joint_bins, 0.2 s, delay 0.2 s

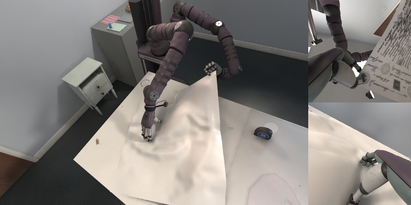R joints 7 56 -80 96 105 28 -43, 375 -730 913, 26 -3 -97, 8 -100 5, 114, tips 13 -31 133, 21 110 140, 4 109 141, -12 110 136, -28 110 119. L joints -2 100 51 48 51 87 150, 523 -328 1088, 19 -84 51, 92 -2 -38, 0, tips 17 -35 140, 16 -44 142, 7 -38 65, -9 -36 58, -23 -35 52. Torso joints 595. Camera 664 -994 1754, -40 42 -81, 83 54 -13

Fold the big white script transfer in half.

142 135 129 106 117 133 147 255 128 128 128 128 128 128 128 129 128 128 128 128 128 128 128 128 128 128 128 128 128 128 0 128 128 128 128 128 128 128 128 128 128 128 128 128 128 128 128
